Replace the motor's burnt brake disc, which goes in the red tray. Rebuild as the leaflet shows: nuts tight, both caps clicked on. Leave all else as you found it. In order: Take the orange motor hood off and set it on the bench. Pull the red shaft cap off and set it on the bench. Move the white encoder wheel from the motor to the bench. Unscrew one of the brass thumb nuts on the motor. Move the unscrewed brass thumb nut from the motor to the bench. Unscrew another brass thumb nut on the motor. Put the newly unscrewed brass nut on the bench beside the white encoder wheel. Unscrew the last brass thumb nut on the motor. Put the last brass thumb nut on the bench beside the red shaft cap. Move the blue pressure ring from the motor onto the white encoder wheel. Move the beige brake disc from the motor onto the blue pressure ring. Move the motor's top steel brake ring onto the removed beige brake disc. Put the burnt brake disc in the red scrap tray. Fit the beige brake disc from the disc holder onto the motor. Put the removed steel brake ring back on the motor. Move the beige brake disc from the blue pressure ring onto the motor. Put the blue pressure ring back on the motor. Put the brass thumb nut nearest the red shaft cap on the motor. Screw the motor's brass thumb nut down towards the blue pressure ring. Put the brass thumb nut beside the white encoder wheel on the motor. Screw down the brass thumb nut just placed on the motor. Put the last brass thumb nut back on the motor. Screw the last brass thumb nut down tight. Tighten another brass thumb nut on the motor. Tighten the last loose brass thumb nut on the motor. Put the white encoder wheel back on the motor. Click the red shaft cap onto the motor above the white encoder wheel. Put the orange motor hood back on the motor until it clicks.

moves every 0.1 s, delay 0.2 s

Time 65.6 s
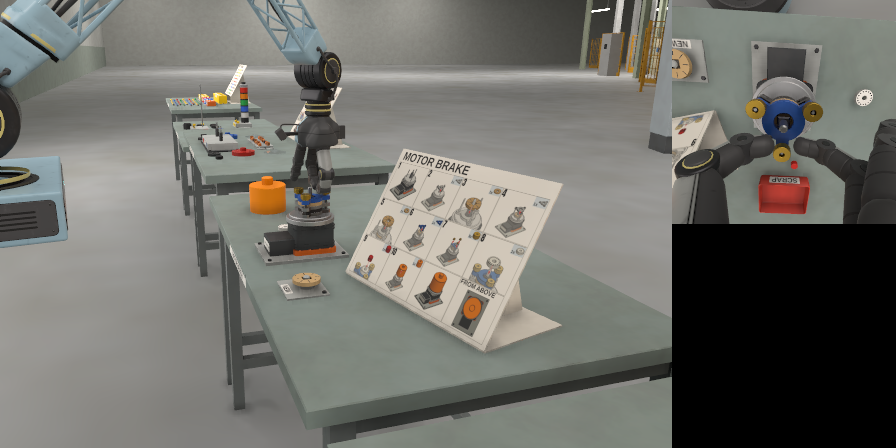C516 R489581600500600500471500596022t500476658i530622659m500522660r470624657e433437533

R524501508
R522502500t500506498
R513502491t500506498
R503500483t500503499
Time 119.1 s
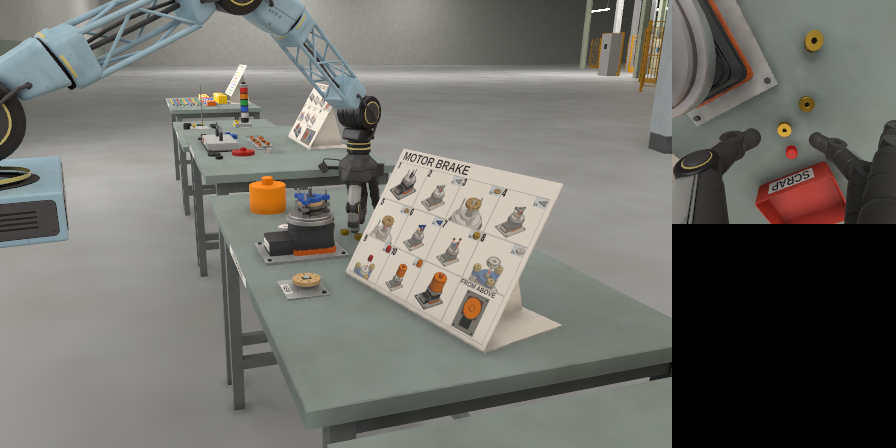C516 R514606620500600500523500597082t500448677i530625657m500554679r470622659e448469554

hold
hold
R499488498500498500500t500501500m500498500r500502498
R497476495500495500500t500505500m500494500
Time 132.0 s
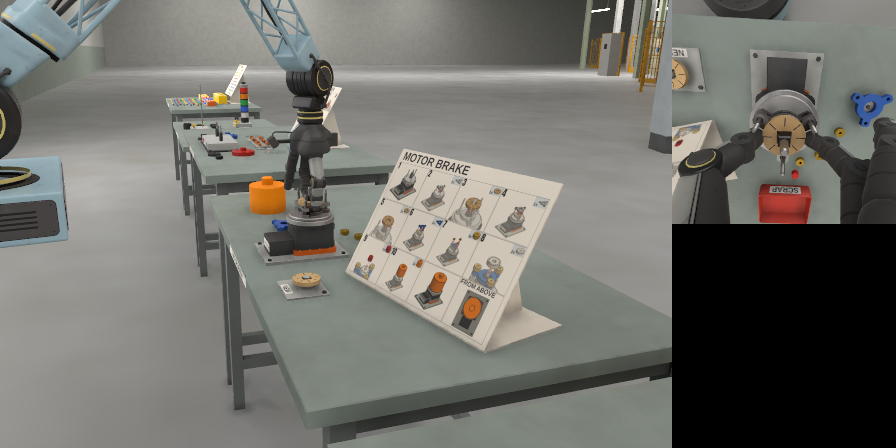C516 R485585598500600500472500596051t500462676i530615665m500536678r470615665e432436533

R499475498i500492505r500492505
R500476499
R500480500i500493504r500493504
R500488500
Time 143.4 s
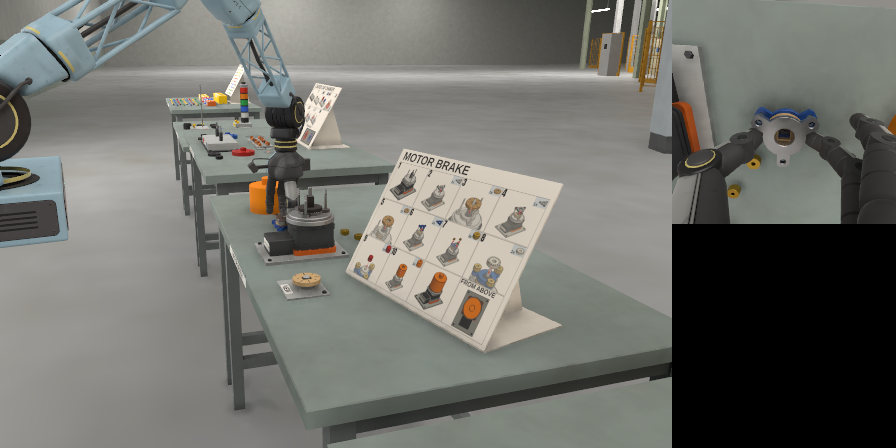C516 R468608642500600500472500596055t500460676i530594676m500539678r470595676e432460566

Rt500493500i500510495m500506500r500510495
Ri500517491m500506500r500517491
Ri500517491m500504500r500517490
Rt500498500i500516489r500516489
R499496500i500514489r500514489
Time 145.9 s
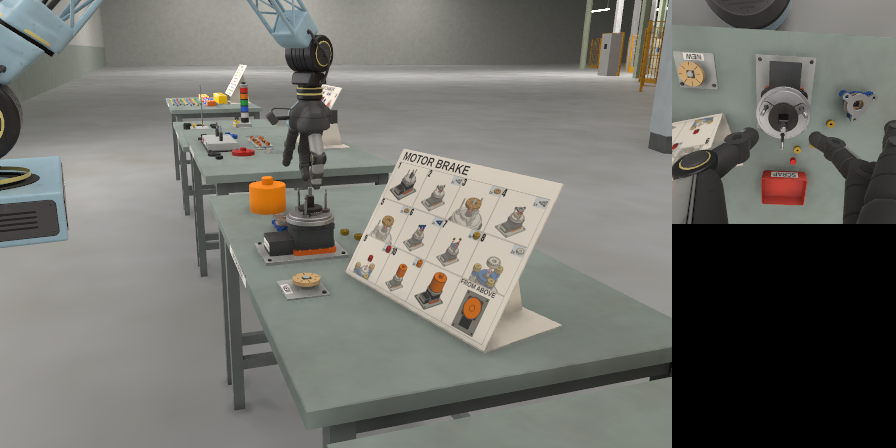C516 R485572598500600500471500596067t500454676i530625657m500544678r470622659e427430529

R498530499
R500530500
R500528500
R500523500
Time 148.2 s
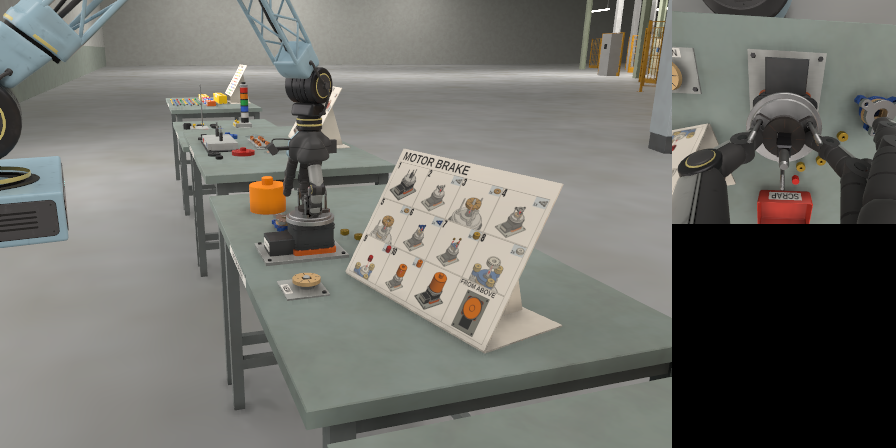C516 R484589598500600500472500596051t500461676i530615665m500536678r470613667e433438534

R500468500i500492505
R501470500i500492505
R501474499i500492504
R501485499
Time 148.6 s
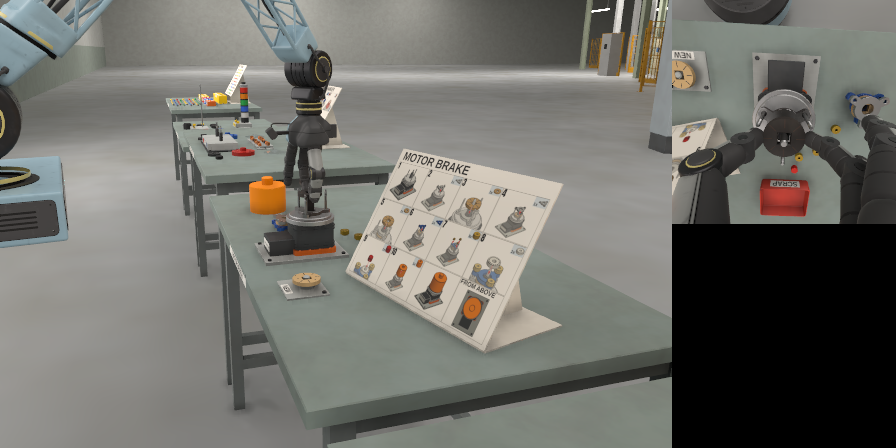C516 R484578598500600500472500596051t500461676i530605671m500536678r470608671e429433530

R500495500
Ri500497501r500499500
hold
R502499500i500498501r500498501
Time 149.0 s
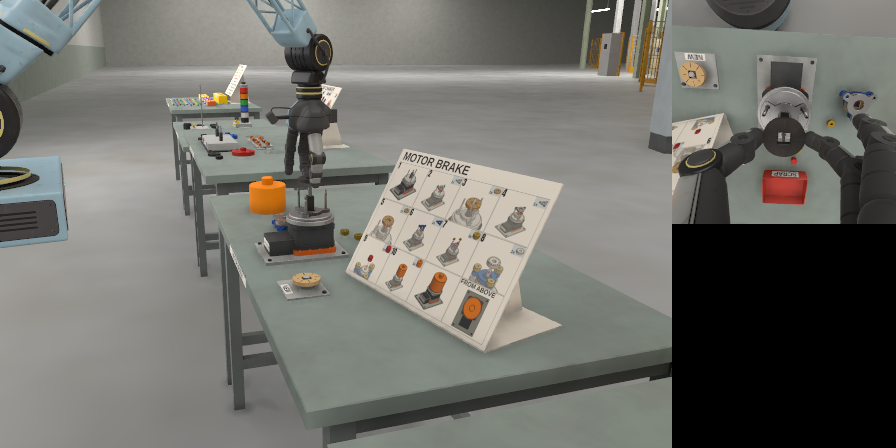C516 R485571598500600500471500596051t500461676i530597675m500536678r470608670e427430528

R510495504500502500500r500495503
R522492509500504499500
R542498516500508497500
R558509521500511496500
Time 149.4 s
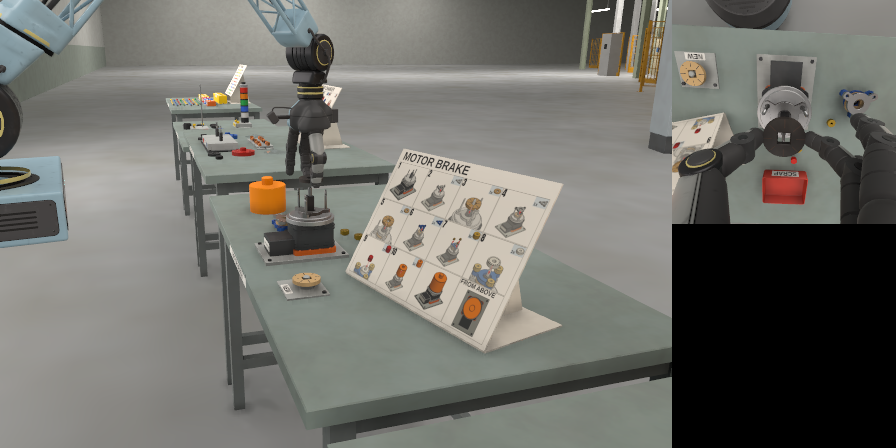C516 R486571598500600500472500596051t500461676i530595676m500536678r470606671e427430529

R565519524500514496500
R565522525500516495500
R563524525501516494500
R561526524501516494500
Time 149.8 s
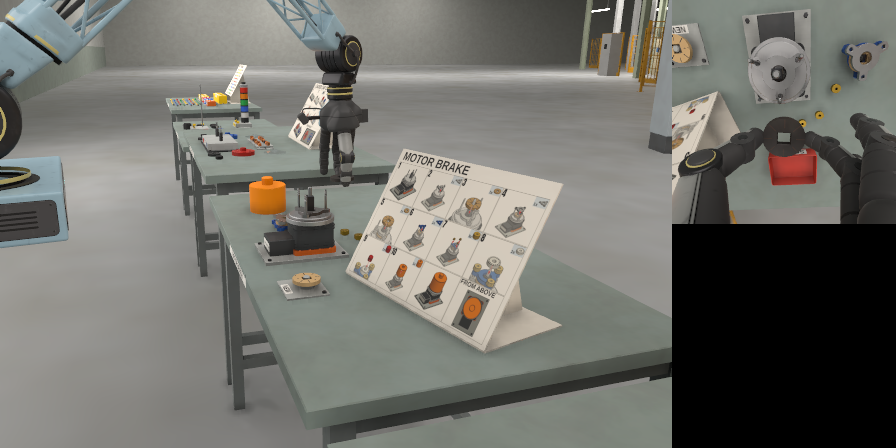C516 R507573606504600499487502599051t500461676i530595676m500536678r470602673e436442536

R557528521501515494500e519551533
R552527520501513494500e515552534
R546527519501510495500e514553529
R542527517501508496500e515555521
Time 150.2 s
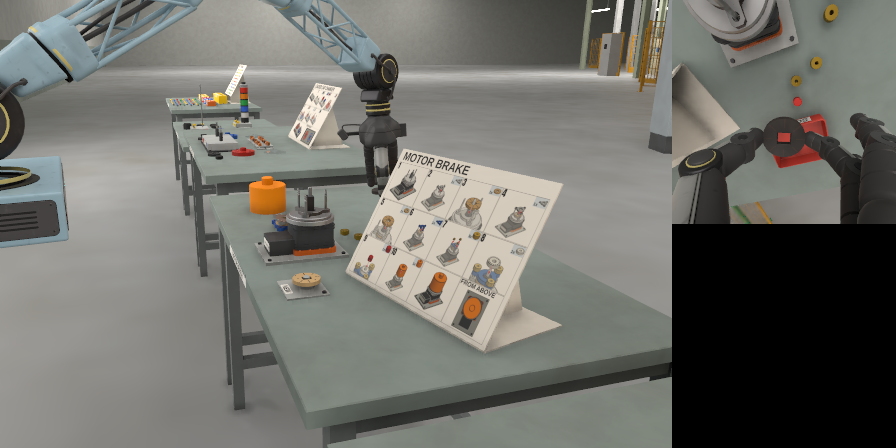C516 R532583615509600498510502600051t500461676i530595676m500536678r470602673e447463549

R537527514500506497500
R528524510500503497500
R518520507
R509510503
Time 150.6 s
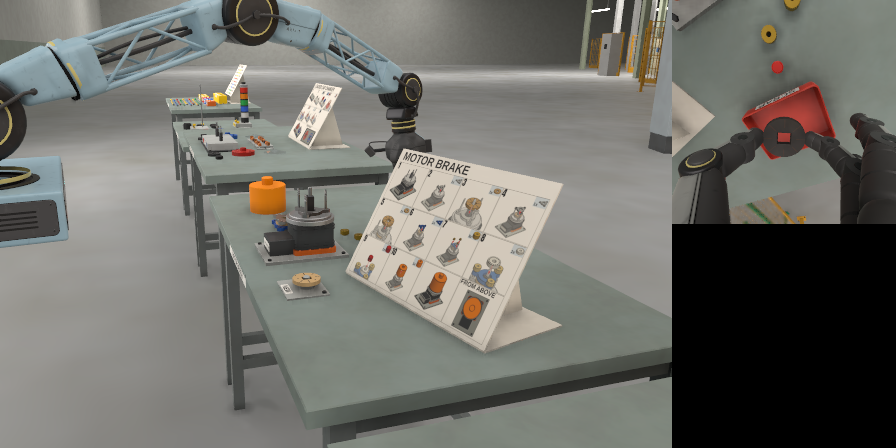C516 R550594621512599496522501598051t500461676i530595676m500536678r470602673e454487558

R503503501
hold
hold
R499501499500484500500
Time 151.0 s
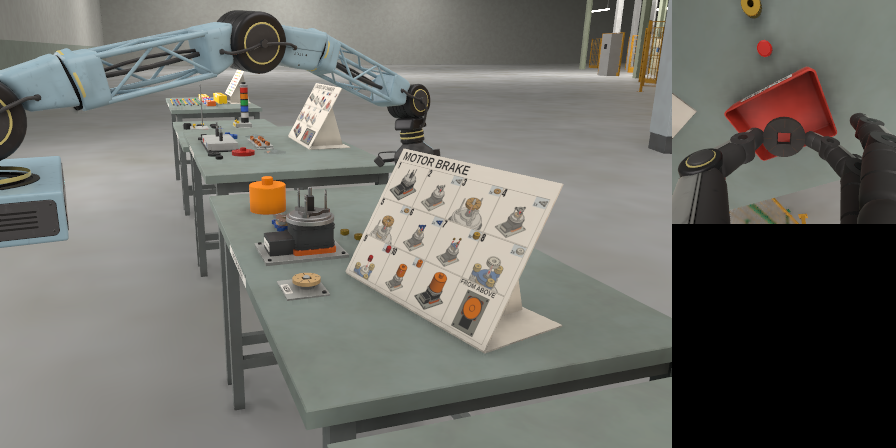C516 R555599623514599496523501597051t500461676i530595676m500536678r470602673e456496560

R498501499500467500500
R497501498501458500500
R496502498501456500500
R495505498500456500500
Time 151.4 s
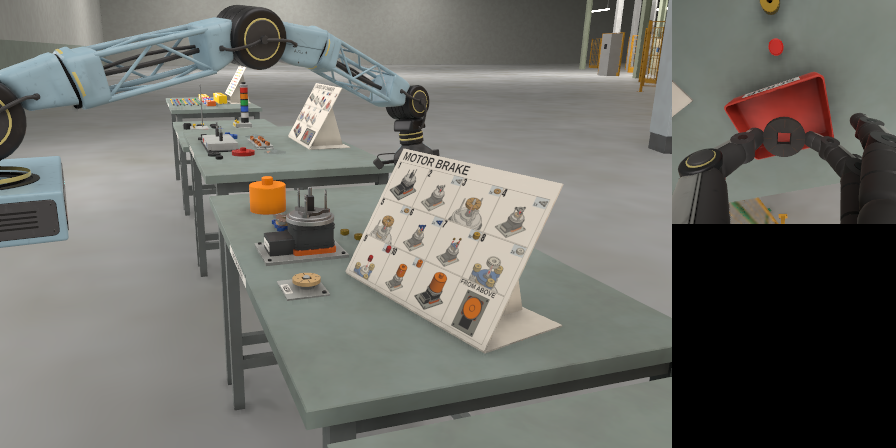C516 R554600623515599499501501600051t500461676i530595676m500536678r470602673e457493558

R496507499500457500500
R497511499500466500500
R499518499501479500500
R500522499501491500500
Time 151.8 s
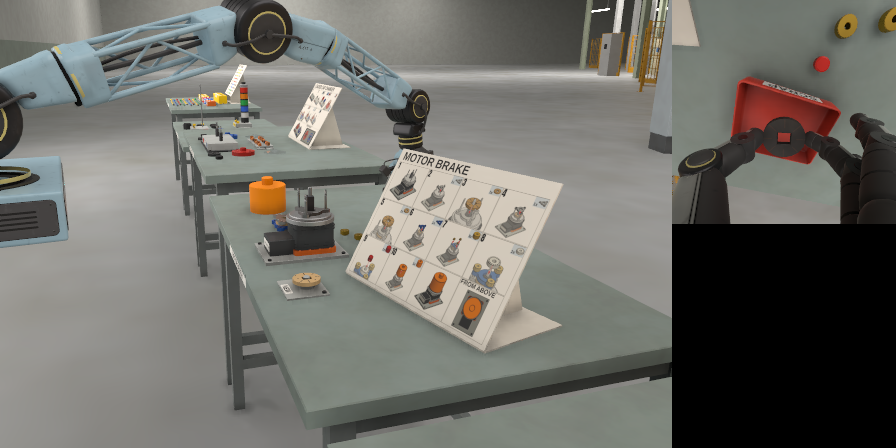C516 R553602623513599508442501582051t500461676i530595676m500536678r470602673e461490549

R500522500
R501514501
R500506501
hold
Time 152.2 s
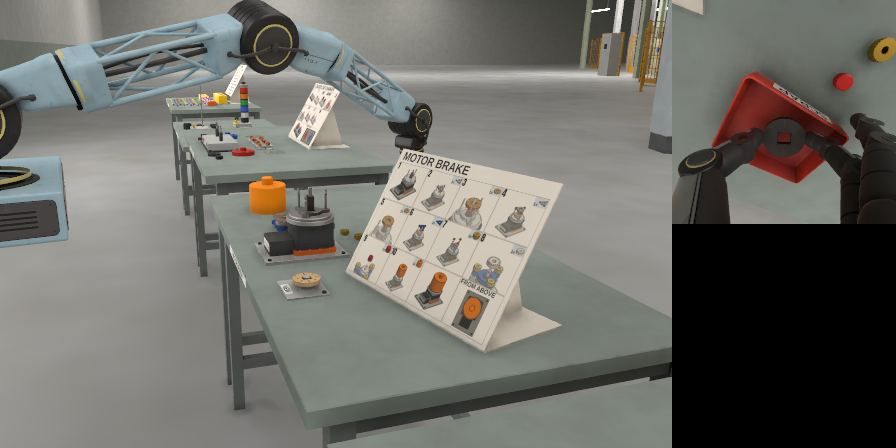C516 R552610622511599511427500569051t500461676i530595676m500536678r470602673e463495547

R500499499500500500500
Rt500518495m500473492r500499500
Rt500508498m500487497
R500498500t500499500m500500501r500501500
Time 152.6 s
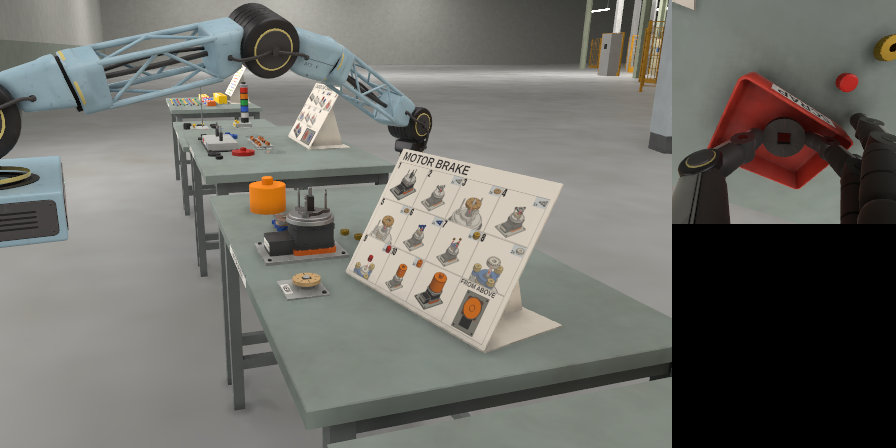C516 R552611623511599511428500569051t500461676i530595676m500536678r470602673e464496547

Rm500501500
hold
Rt500499500m500500499
Rt500498500m500501500r500499500
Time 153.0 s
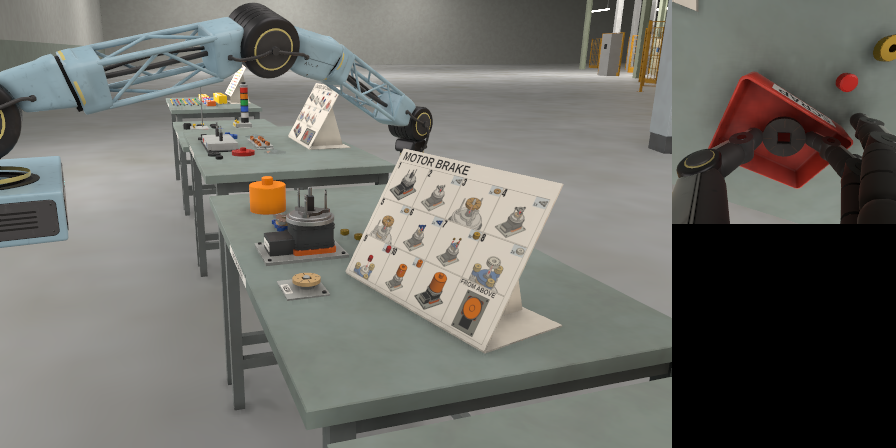C516 R553611622511599511428500569055t500460676i530595676m500539678r470603673e464496547

Rt500494500i500505497m500505500r500503498
Rt500494500i500516491m500505500r500508494
Rt500496500i500520488r500512492
Ri500519488m500501500r500512491
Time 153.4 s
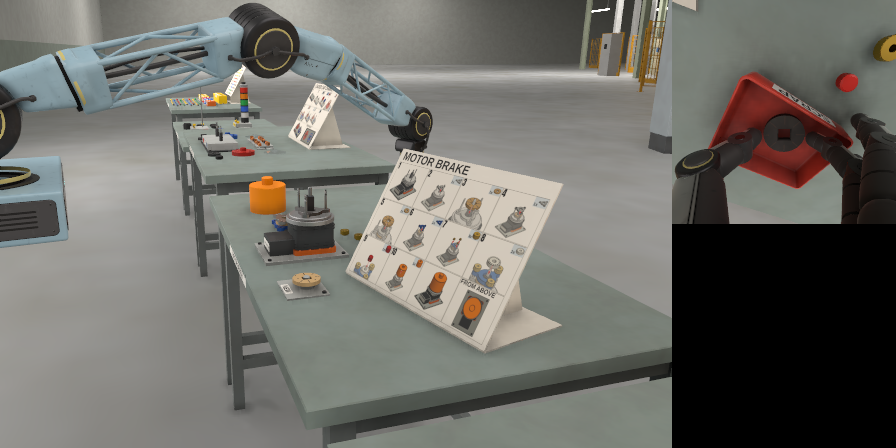C516 R553611622511599511428500569063t500456676i530600673m500542678r470605672e464496547

Ri500515489r500514489
R500497500t500499500i500509493m500501500r500511491
R499486499i500506495
R498474499i500504497r500504497
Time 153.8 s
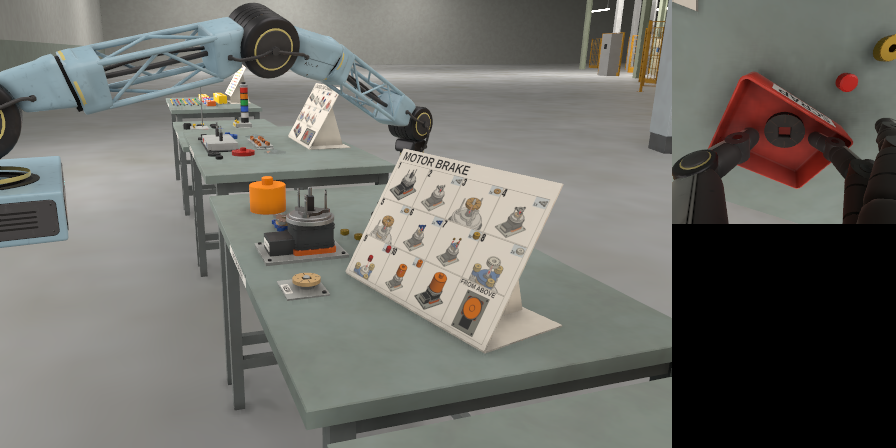C516 R553611622511599511428500569066t500454676i530619661m500543678r470619662e464496547

R494464498500501500500
R487461495499502501500
R475459490499504502500e493456478
R463459485499505502500e491448470
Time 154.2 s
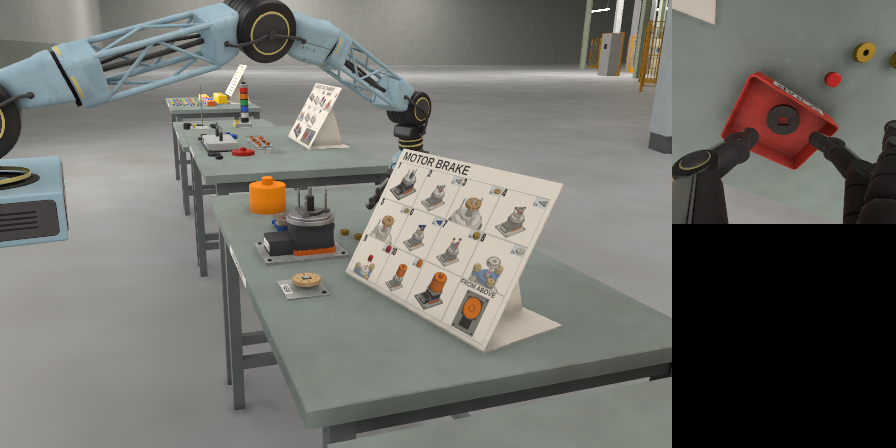C516 R551600622511599511428500569067t500454676i530625657m500544678r470625657e462489546

R455461479499506502500e488444464
R450464476499506502500e481444468
R449467471498507503500e475445471
R449469465498507503500
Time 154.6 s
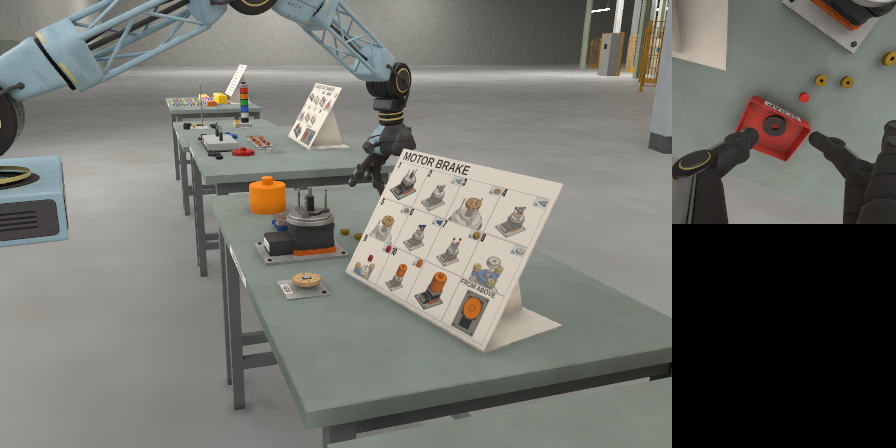C516 R535584616510599509433500575067t500454676i530625657m500544678r470625657e457468535

R451471460498508504500
R453474457498509504500
R457479453498509504500
R458484449498509504500
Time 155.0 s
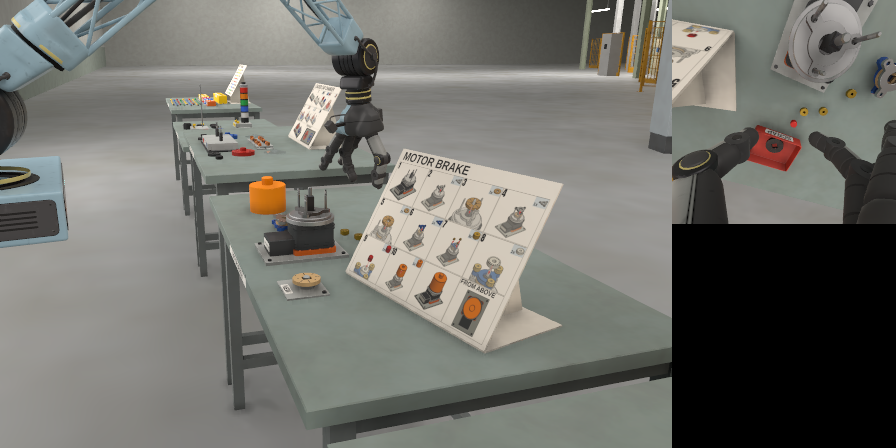C516 R515572601509599507442500581067t500454676i530625657m500544678r470625657e445445524

R460490443498509504500
R464495439498509504500
R469502437498509504500
R474510436498508503500
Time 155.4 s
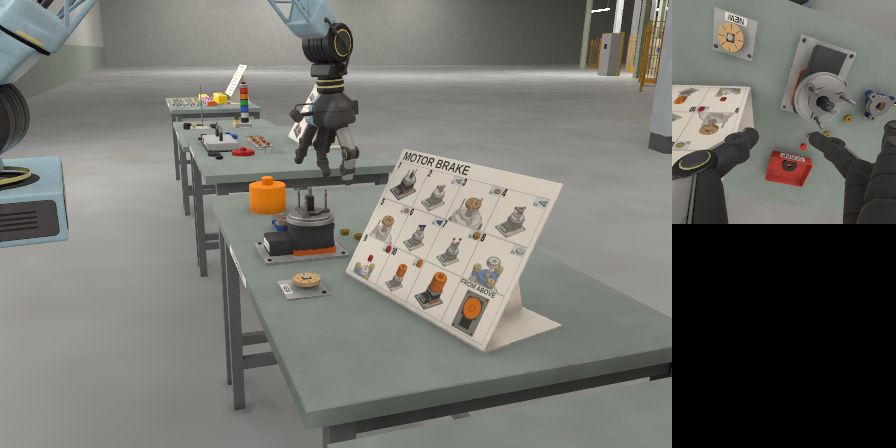C516 R497566580506600504453499588067t500454676i530625657m500544678r470625657e431428513

R479521437498508503500
R484532441498508503500
R490543449498507503500
R494552458498506503500
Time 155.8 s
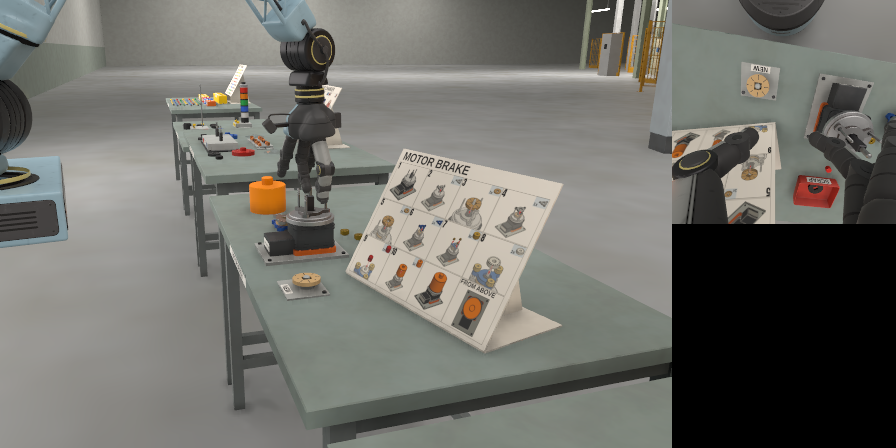C516 R486573552503600501465500594067t500454676i530625657m500544678r470625657e422420501

R497555470499505502500
R498554481
R499544491
R499532496
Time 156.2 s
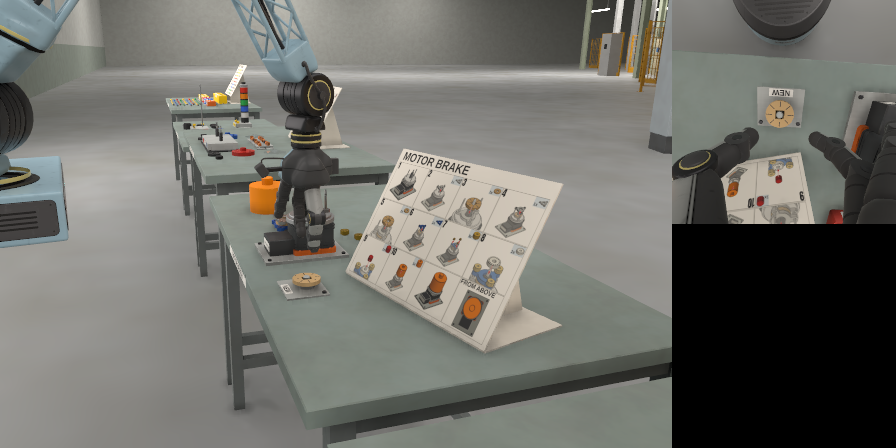C516 R484593539499600500471499596067t500454676i530625657m500544678r470625657e430426499

R500518499
hold
hold
hold
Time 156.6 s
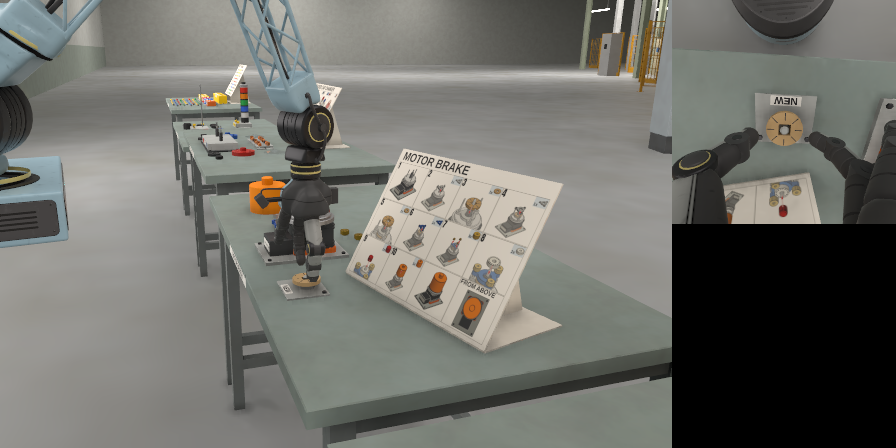C516 R484605537499600500471500596067t500454676i530625657m500544678r470625657e439434502

R501507501
R501514502
R501517502
R501513501
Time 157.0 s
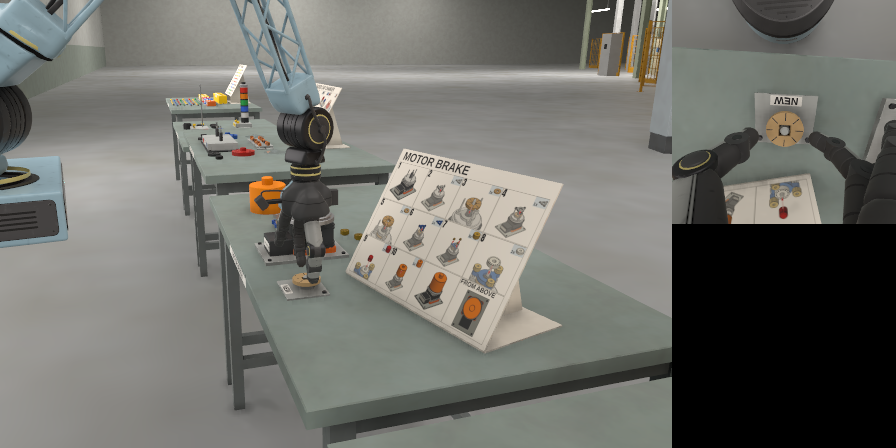C516 R484606538500600500471500596067t500454676i530625657m500544678r470625657e440434503

R501507499
hold
hold
hold
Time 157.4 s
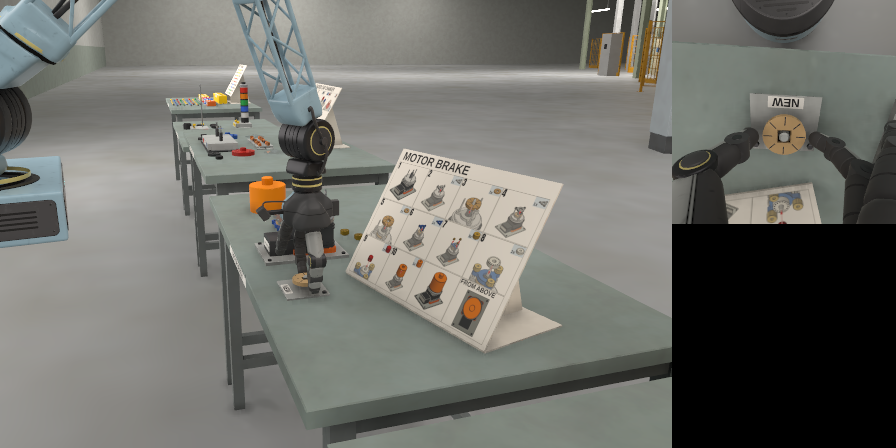C516 R485611538500600500471500596067t500454676i530625657m500544678r470625657e443438505

Rt500503500m500497500
R500501500t500505500m500495500
hold
Rt500505500m500495500
Rt500505500m500495500
Rt500505500m500495500
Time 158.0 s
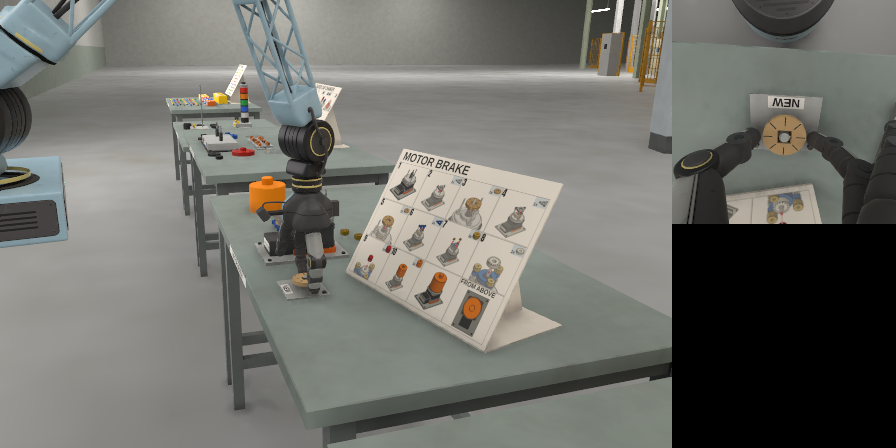C516 R485611538500600500471500596060t500457676i530625657m500541678r470625657e443438505

Rt500501500m500499500
Rt500507499i500497503m500489498r500498501
Rt500514497i500493506m500478494r500495504
Rt500520495i500493506m500470491r500493506
Ri500492506r500492506
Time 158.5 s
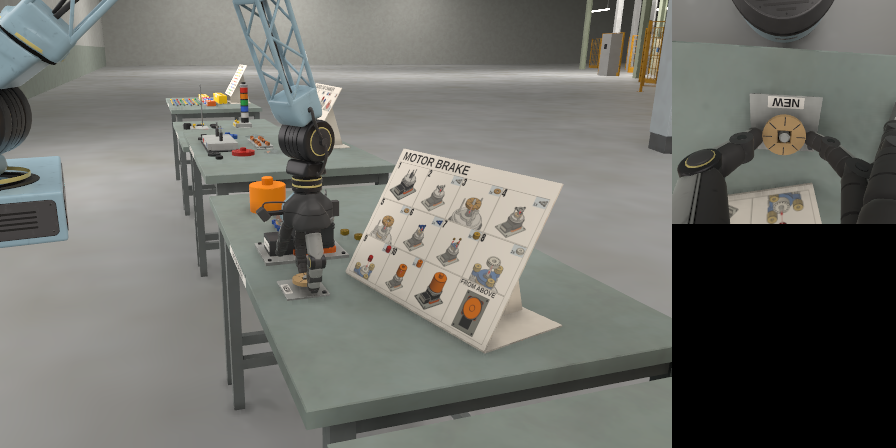C516 R485611538500600500471500596053t500460676i530624658m500537678r470623659e443438505

R500498500t500521495i500492506m500470491r500492506
R500490500i500492506r500492506
R500482501i500492505r500492505
R499484500i500492505r500492505
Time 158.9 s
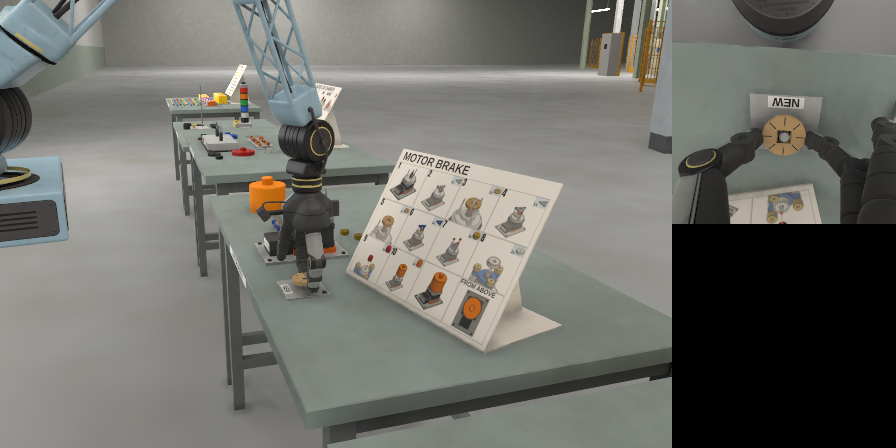C516 R485610538500600500471500596051t500462676i530614666m500536678r470614666e443438505

Ri500492505r500492505
R500500500i500492505r500492505
Rr500492504
R500497500
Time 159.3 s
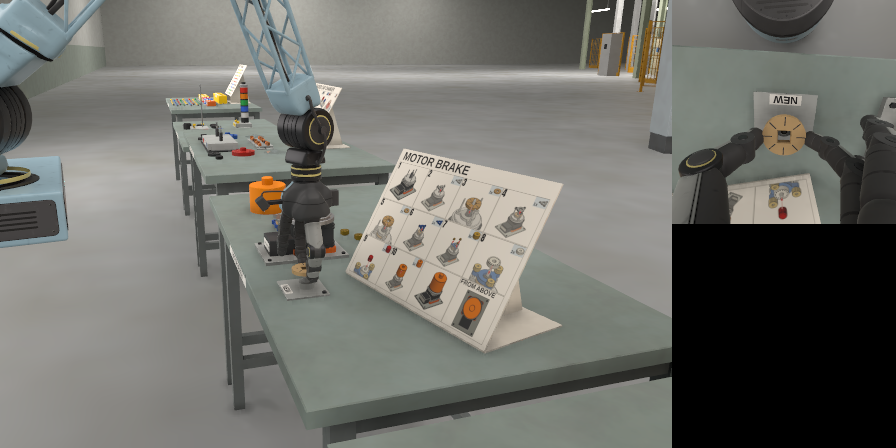C516 R484606538500600500471500596051t500462676i530604672m500536678r470605672e440435503

R500486500
R500472501r500496501
R499455506
R499446512
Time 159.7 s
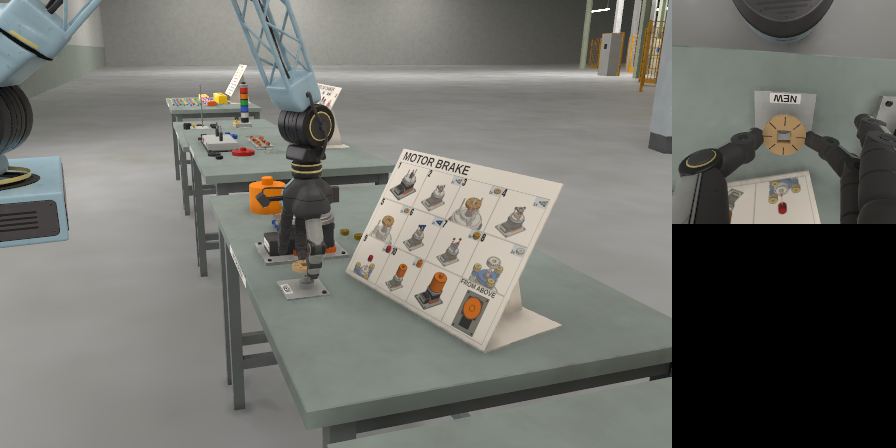C516 R485602538500600500471500596051t500462676i530600675m500536678r470597675e439434503

R500442521
R501445530
R502453542
R501464551
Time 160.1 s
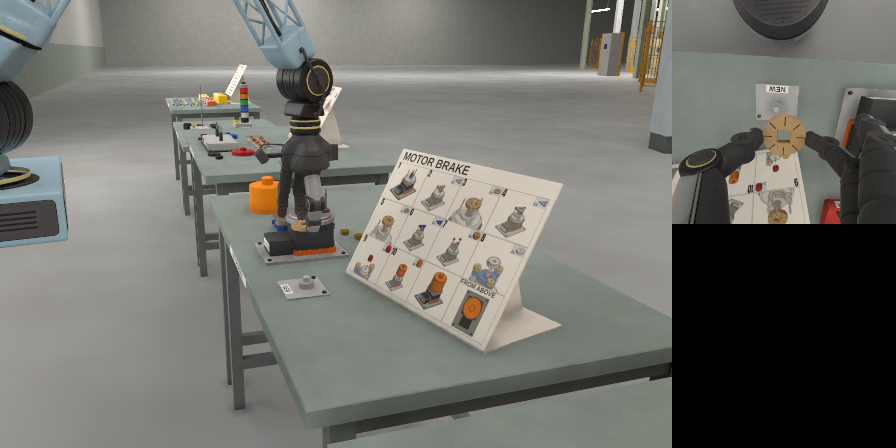C516 R484581544501600500471500596051t500462676i530600675m500536678r470594676e426423499

R501477559
R500487564
R500496565
R500502563500500500500
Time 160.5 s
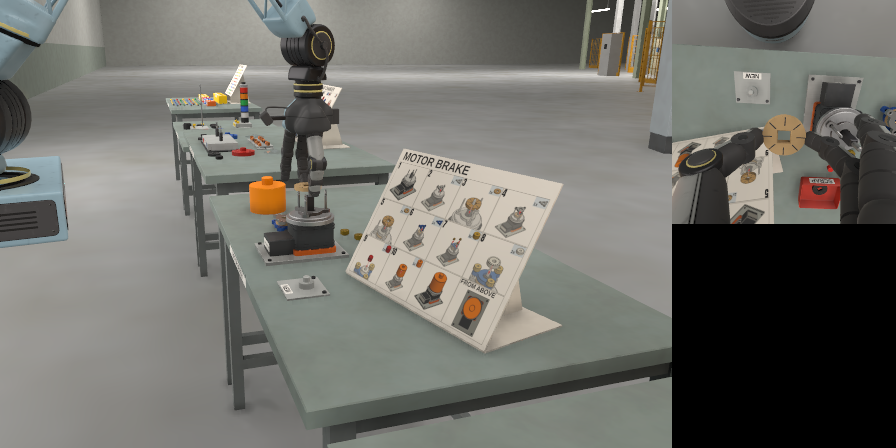C516 R485567565500600500471500596051t500462676i530600675m500536678r470594676e421420505

R500509557
R500513550
R500513535
R500511521
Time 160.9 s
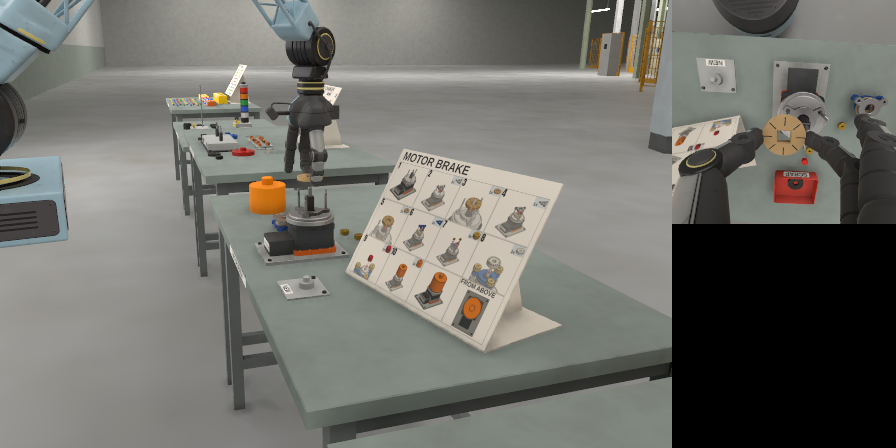C516 R485569590499600499471501596051t500462676i530600675m500536678r470594676e427427519

R499506508
R500502502
hold
hold
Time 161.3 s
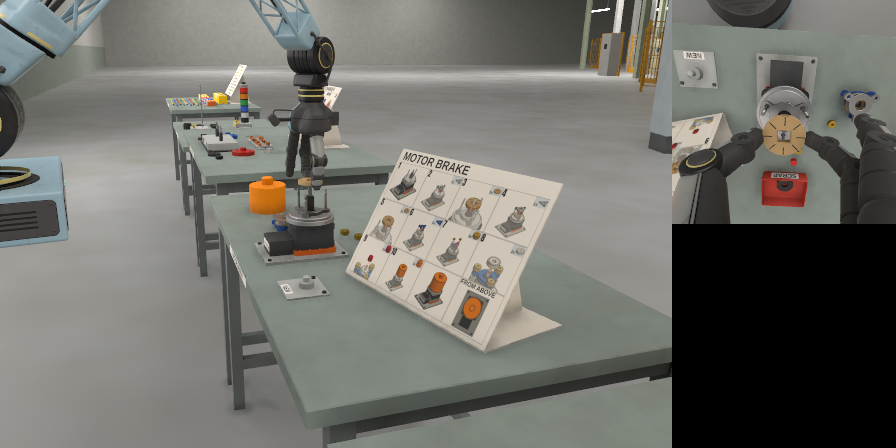C516 R485573598500600499471501596051t500462676i530600675m500536678r470594676e430432526

R499508499
R499516499
R499521499
R500521500
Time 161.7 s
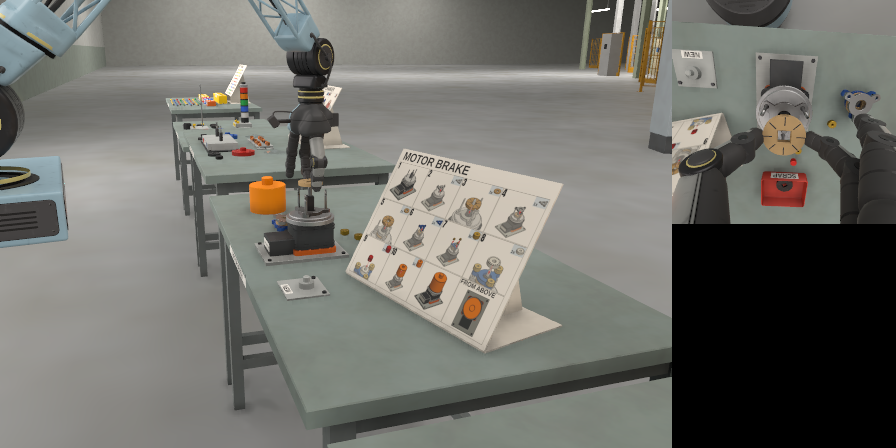C516 R485576598500600500471500596051t500462676i530600675m500536678r470594676e432433527

R500520500
R500520500
R500520500
R499517499
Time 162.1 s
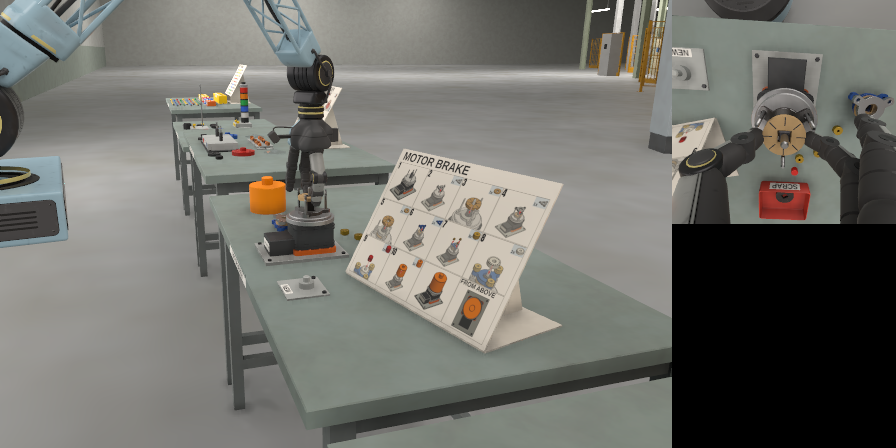C516 R485584598500600500471500596051t500462676i530600675m500536678r470594676e435437529

R499511499
hold
hold
R500500500t500515496m500477494
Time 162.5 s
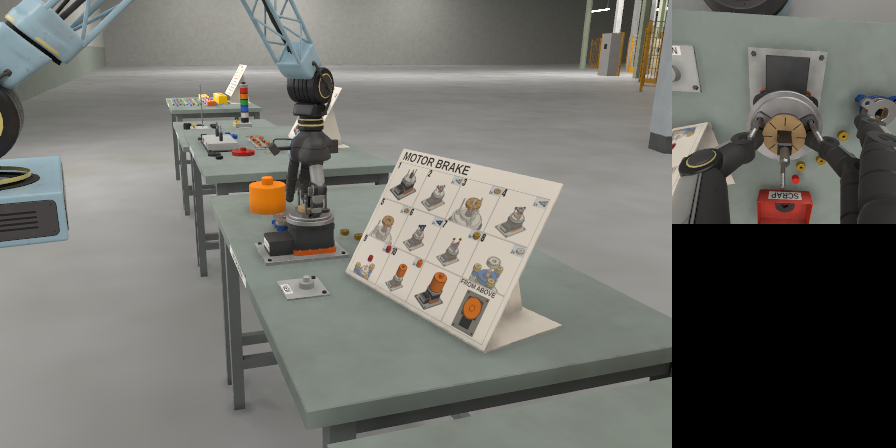C516 R485589598500600500471500596051t500462676i530600675m500536678r470594676e436439531

Rt500505499m500492499
Rt500499500m500500501
Rm500501500
R500500500t500499500
Rm500501500
Rt500497500i500503498m500503500r500504498
Rt500493500i500510494m500507500r500512494
Rt500492500i500514491m500508500r500516491
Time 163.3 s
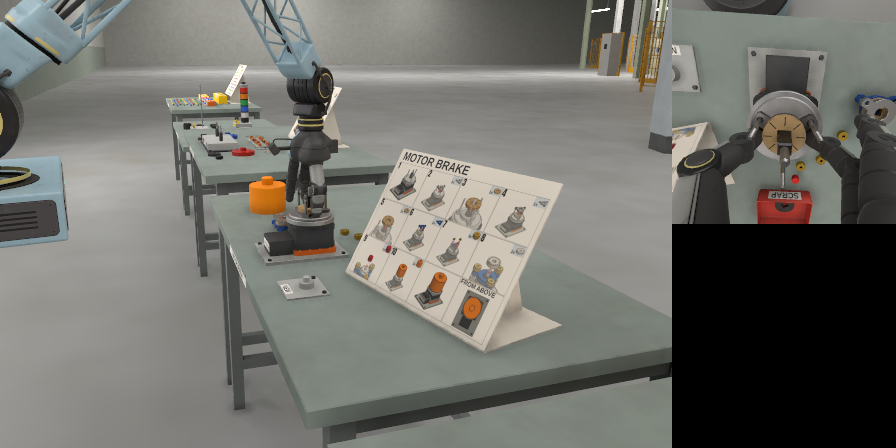C516 R485589598500600500471500596055t500459676i530600675m500538678r470594676e436439531

Rt500495500i500515490m500508500r500521488
Rt500498500i500513490r500514491
R500494500i500511491r500511492
R500482500i500508493r500507494
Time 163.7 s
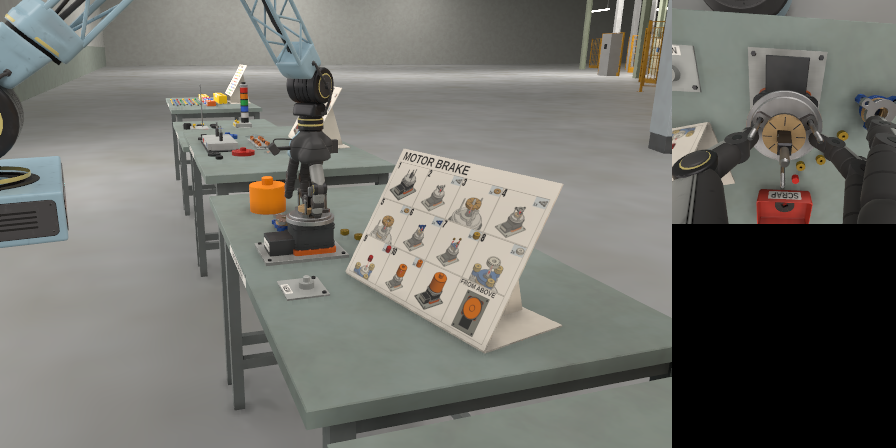C516 R485589598500600500471500596069t500453676i530612667m500545678r470611667e436439531

R500471500m500498500r500507495
R501467499m500497500
R501468500
R499472503
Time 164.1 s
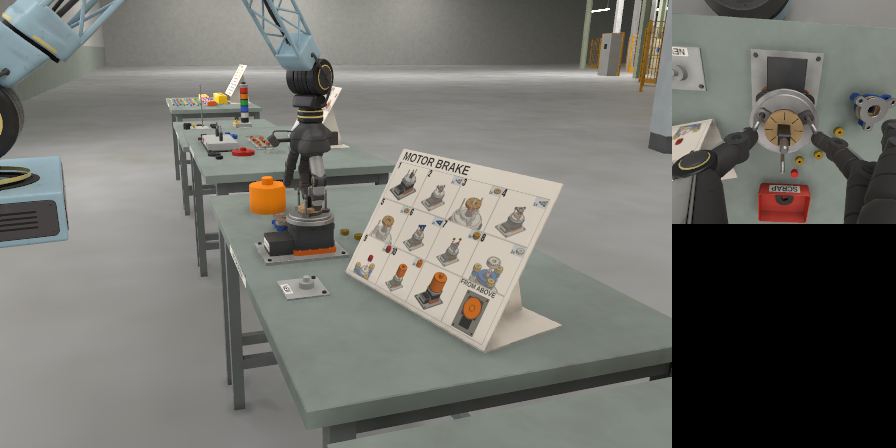C516 R485581598500600500471500596071t500453676i530624658m500547678r470624657e433434528

R493478515r500501499
R486484531
R479491547
R475497556r500502498
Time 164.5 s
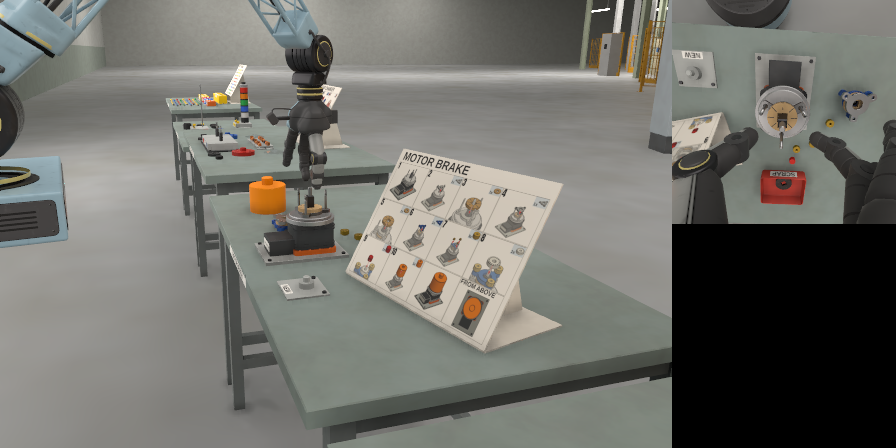C516 R484571600500600500471500596069t500453676i530624657m500545678r470623658e429431526

R474508558
R475519558
R478532552
R482544543
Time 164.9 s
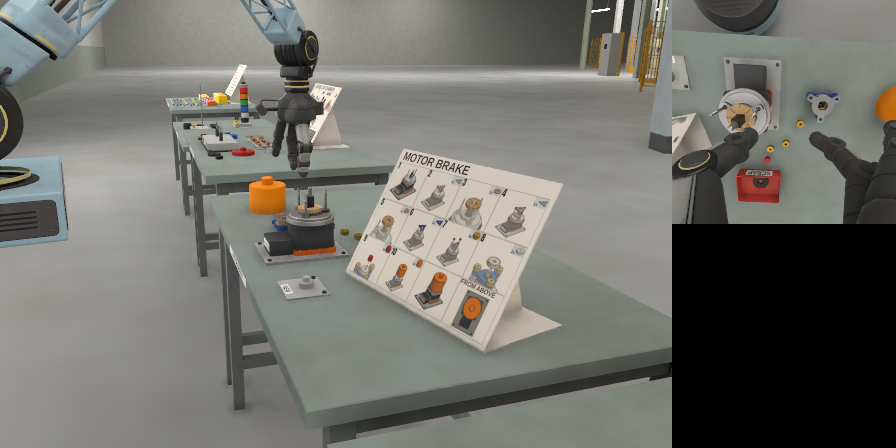C516 R475569621500600499471500596069t500453676i530624657m500545678r470623659e428435539

R488552531
R493554519501501499500
R497547510
R499535503
